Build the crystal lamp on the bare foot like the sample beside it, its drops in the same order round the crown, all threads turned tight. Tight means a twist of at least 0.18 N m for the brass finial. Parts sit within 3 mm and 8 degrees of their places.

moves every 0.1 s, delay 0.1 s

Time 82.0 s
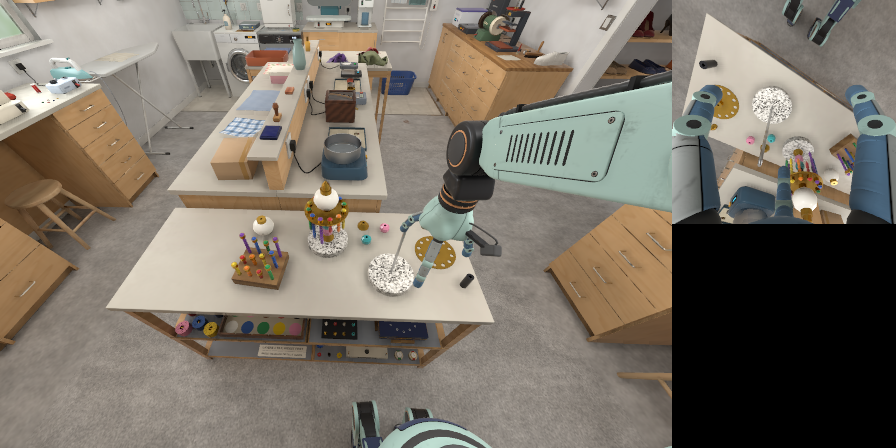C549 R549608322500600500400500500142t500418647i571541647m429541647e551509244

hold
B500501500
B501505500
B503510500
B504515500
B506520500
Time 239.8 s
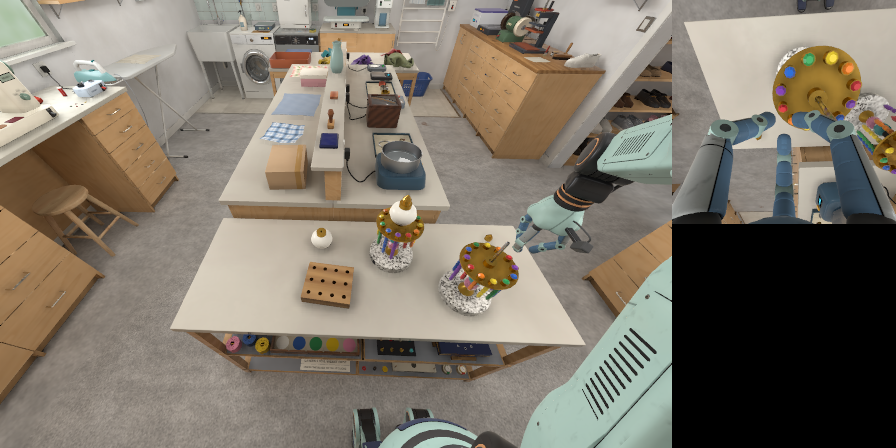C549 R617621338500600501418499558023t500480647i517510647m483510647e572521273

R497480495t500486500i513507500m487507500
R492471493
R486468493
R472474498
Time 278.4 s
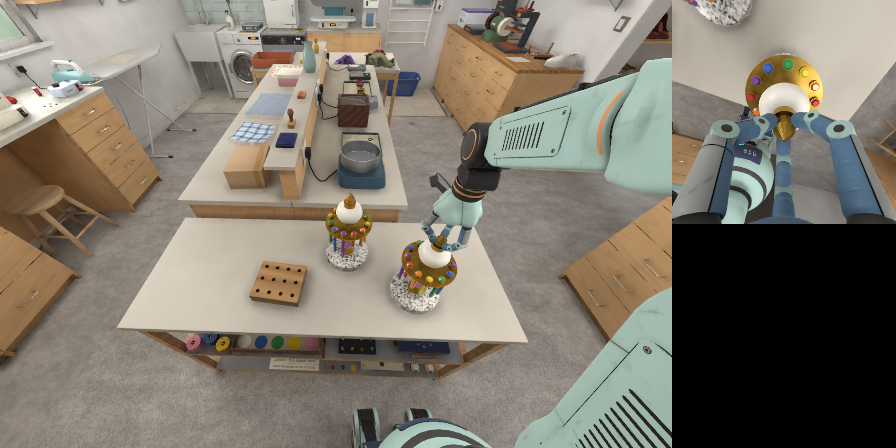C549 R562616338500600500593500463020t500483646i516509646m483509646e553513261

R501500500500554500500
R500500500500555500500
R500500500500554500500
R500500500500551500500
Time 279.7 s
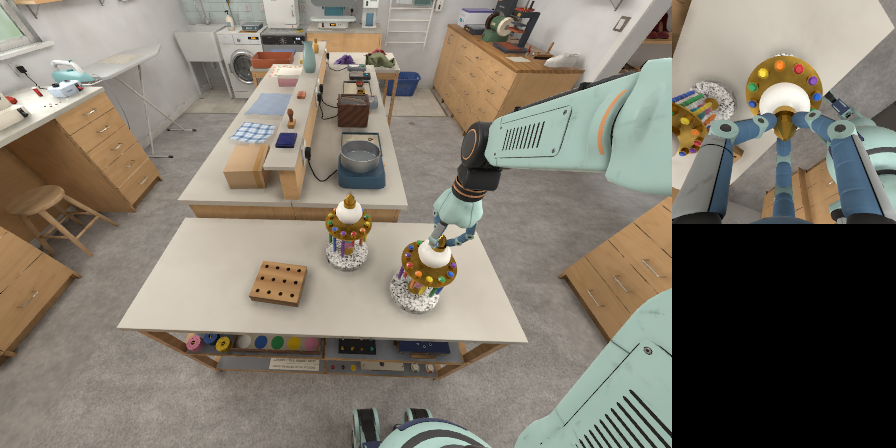C549 R563616338500600500518500402023t500481646i518510647m482510646e553513261

R500499500500446500500
R500500500500444500500t500498500m499501500
R500500500500445500500t500498500i502501500m499501500
R500500500500445500500
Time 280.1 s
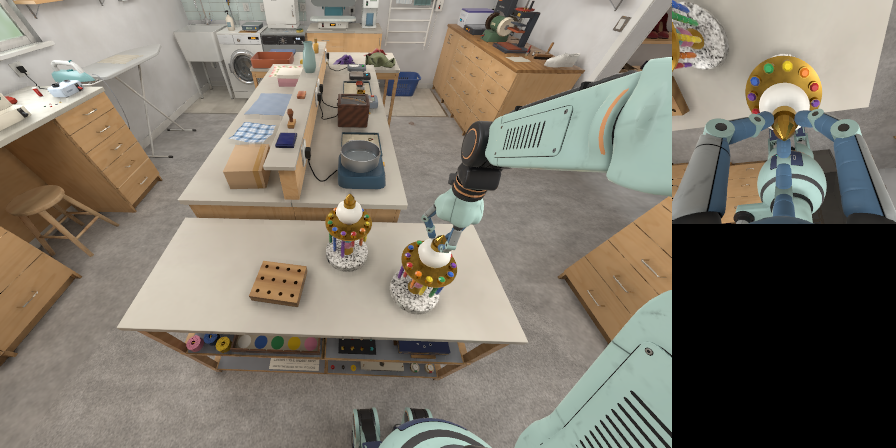C549 R562615338500600500588500453030t500478646i520512647m480511646e553513261

R500500500500445500500t500498501
R501500500500444500500
R501500500500444500500
R500500500500444500500
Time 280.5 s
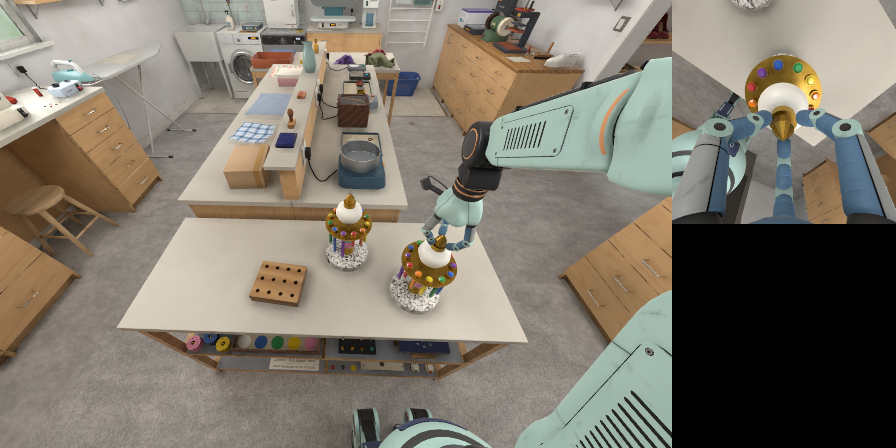C549 R563615338500600500597500524032t500476647i521512647m479512646e553513261

R499500500500445500500
R500500500500445500500
R500500500500445499500
R500500500499444499500
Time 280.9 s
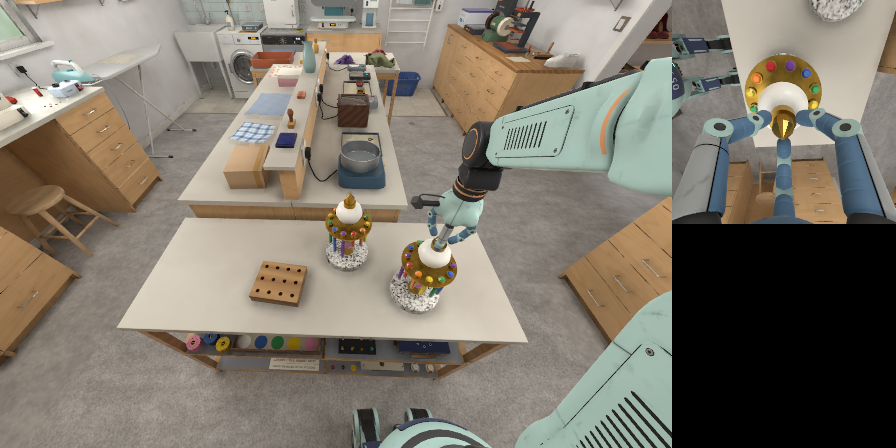C549 R563615338500600500549500587033t500476647i521512647m479512646e553513261

R500500500499445500500
R500500500500444500500
R500500500500445500500
R500500500500445500500
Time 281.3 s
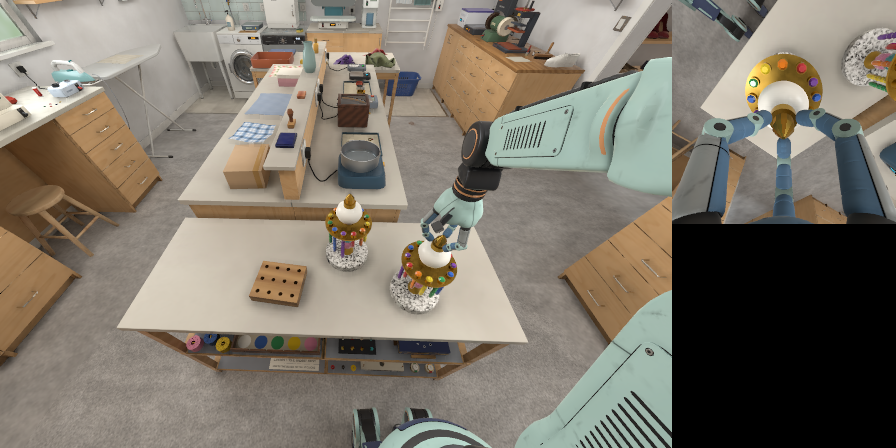C549 R563615338500600500468500595033t500476647i521512647m479512646e553513261

R500500500500444500500
R500500500500444500500
R500500500500444499500
R500500500500444499500
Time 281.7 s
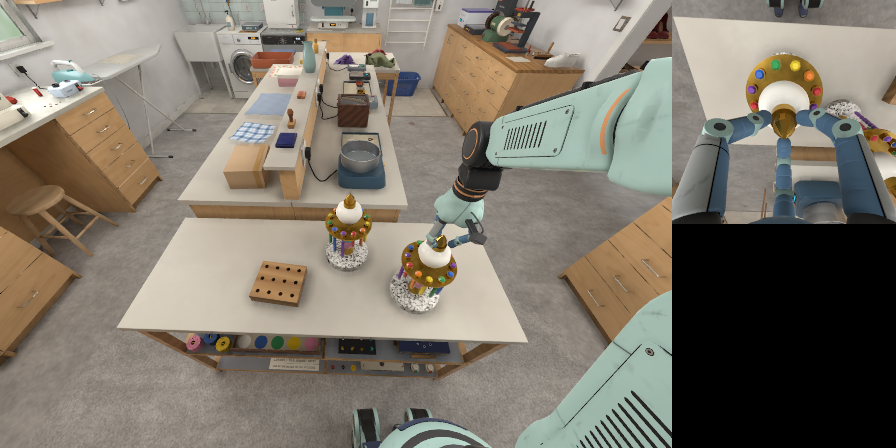C549 R563615338500600500408500540033t500476647i521512647m479512646e553513261

R500500500499445500500
R500500500499445500500
R500500500500444500500
R500500500500444500500
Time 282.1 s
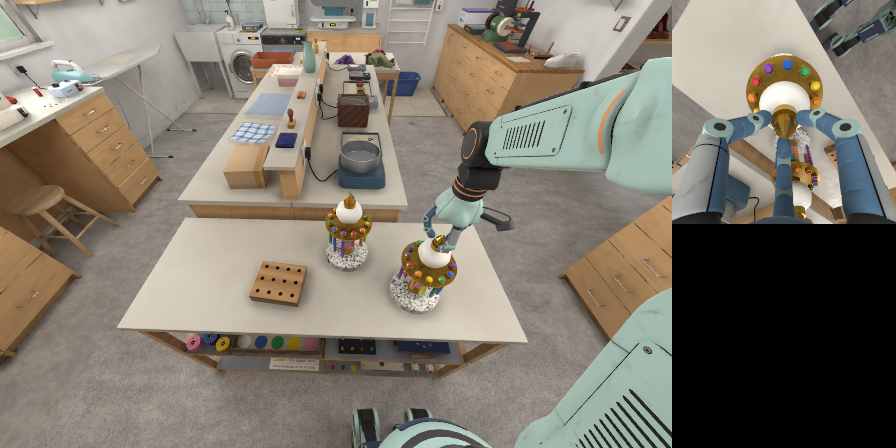C549 R563615338500600500414500450033t500476647i521512647m479512646e553513261

R500500500500445500500
R500500500500448500500
R500500500500467500500
R500500500500488500500
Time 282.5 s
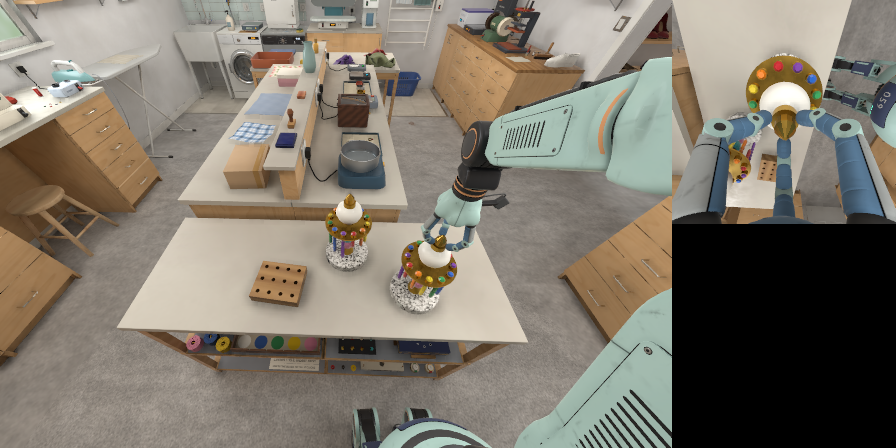C549 R563615338500600500463500407033t500476647i521512647m479512646e553513261

hold
hold
R500500500500501500500t500506500i495497500m504498501
hold
R500500500500502500500t500506500i495497500m504498500
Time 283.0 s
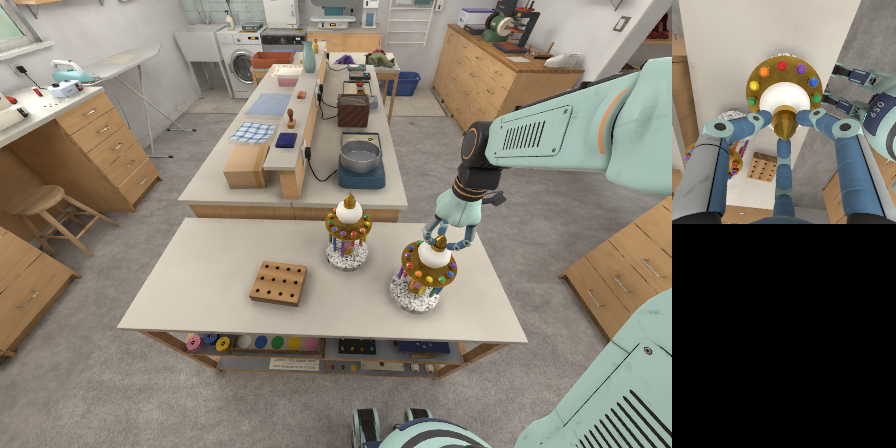C549 R563615338500600500467500406031t500477647i521512647m480512646e553513261

Rt500506500i495497500m505497500
R500500500500502500500t500501499i498499499m502499499
R500500500500503500500t500505497i492496496m508496496
R500500500500506500500t500510495i486493493m513492493
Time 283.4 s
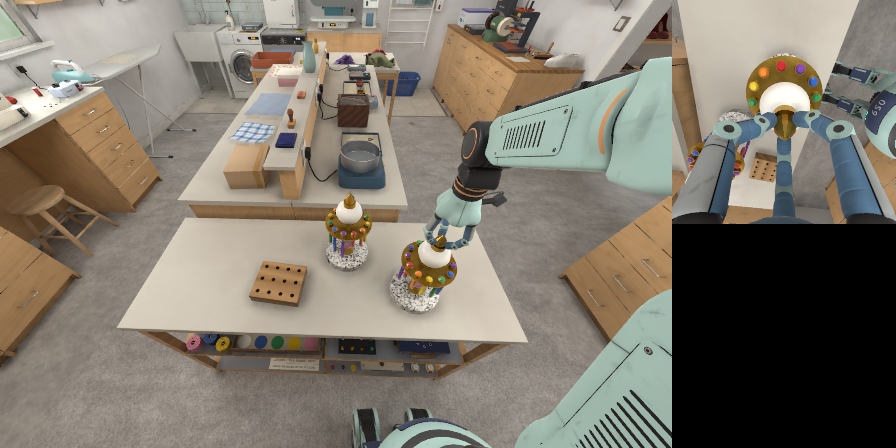C549 R563615338500600500464500407023t500482647i517510648m483510648e553513261

R500500500500512500500i487493493
R500500500500529500500t500509496
R500500500500545500500
R500500501501552500500t500509496i486494494
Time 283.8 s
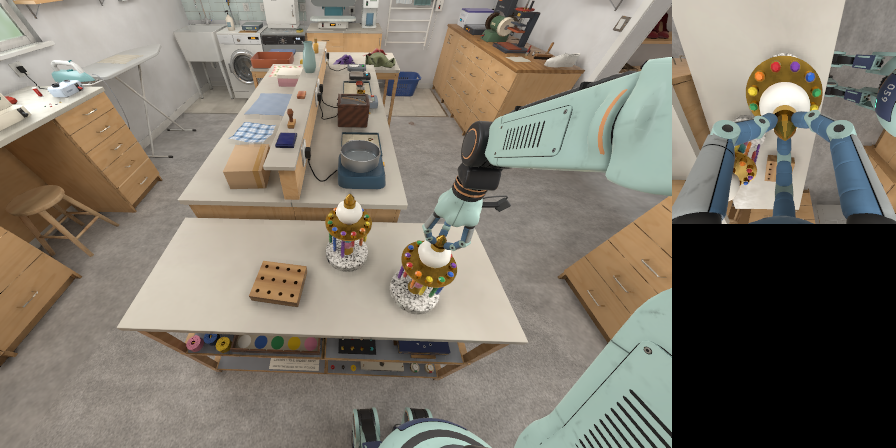C549 R563615338500600500443500418020t500483646i517509647m484510647e553513261

R500500501500555500500t500510495i485493492m514492492
R500499501500555500500t500512495i483492491m515490492
R500500501500555500500t500512494i482491490m516490491
R500500501500555500500m515490491
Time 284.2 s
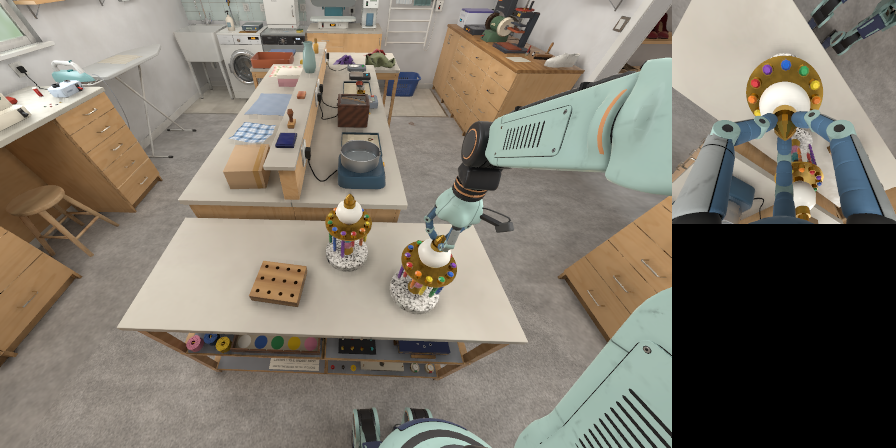C549 R563615338500600500401500483020t500483646i517509647m484510646e553513261

R500499501500554500500
R500499501501555500500
R500500501501555500500
R500500501500555500500i481493490
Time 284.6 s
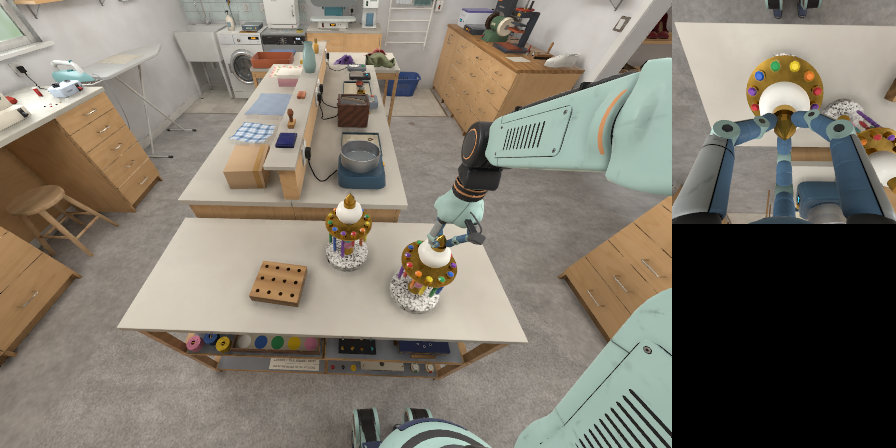C549 R563616337500600500420500561020t500483646i517508647m485509646e553513261

R500499501500554500500
R500499501500554500500
R500500501501555500500
R500500501501555500500
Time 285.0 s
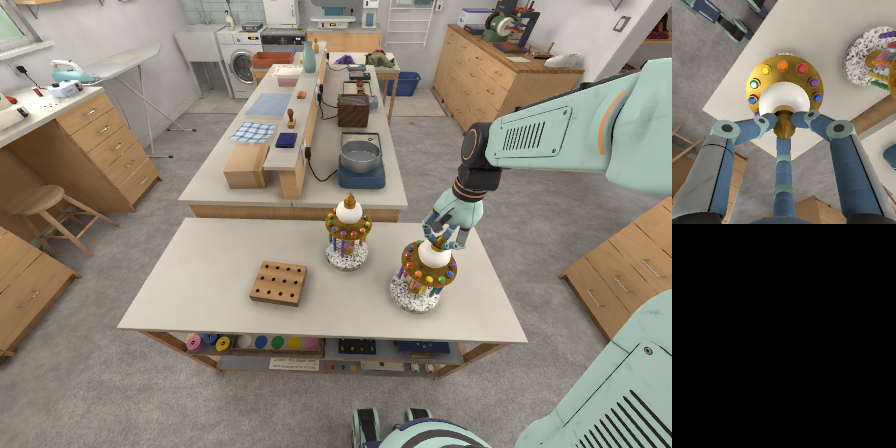C549 R563616337500600499500501600020t500482646i517508646m484508646e553513261

R500499501500555500500
R501500501500554500500
R501500501501555500500
R500499501501555500500
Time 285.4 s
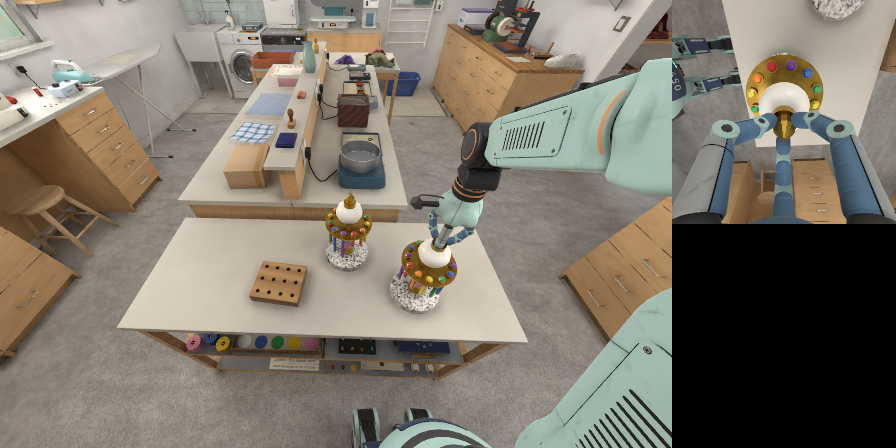C549 R563616337500600499566501575020t500482646i516508646m484508646e553513261

R500499501500555500500t500513494i483493491m516492492
R501500501500555500500
R501500501501554500500
R500500500501555500500
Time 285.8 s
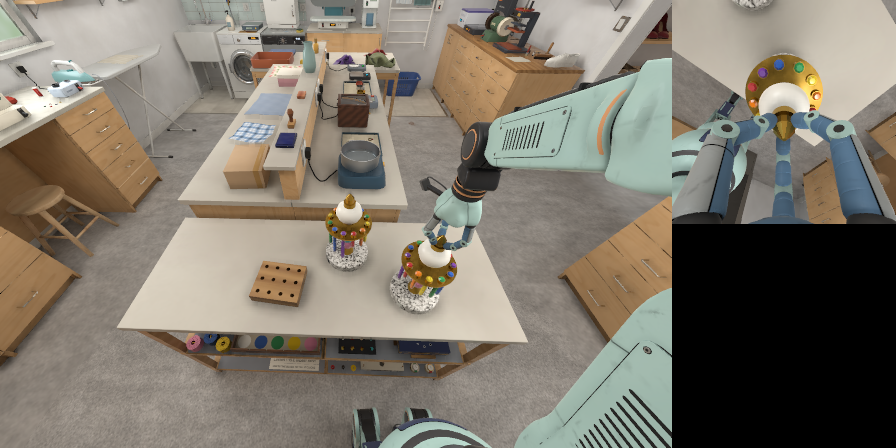C549 R562616337500600500600500503020t500482646i516509646m483508646e553513261

R500500500500555500500
R500500500500555500500
R500500500500554500500
R500500500500555500500
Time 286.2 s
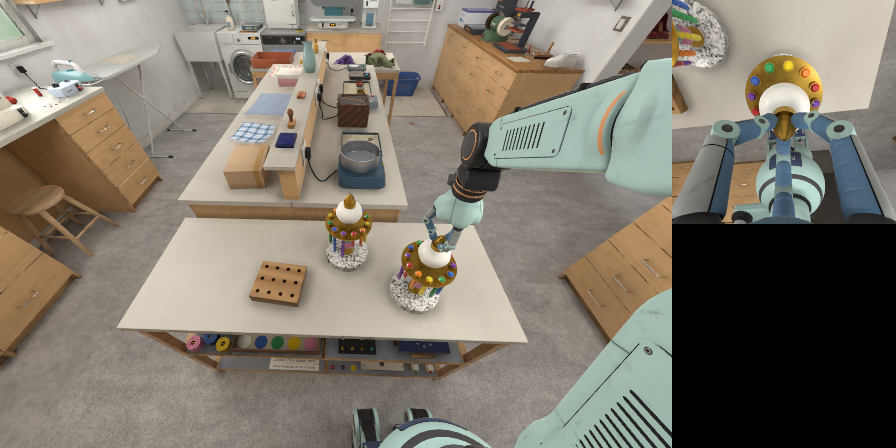C549 R562616337500600500563500422020t500483646i516509646m484509646e553513261

R500500500500551500500
R500500500500532500500
R500499500500512500500
Rt500510495i486493493m514493493
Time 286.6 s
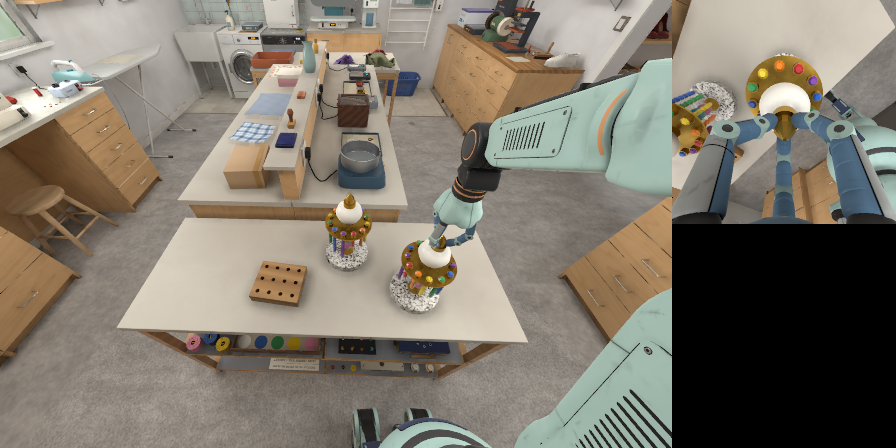C549 R562616338500600500510500401020t500483646i516509646m484509646e553513261

Rt500508496i488494494m512494494
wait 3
R500499500
hold
hold
R500499500500498500500t500504498i494497497m506497497
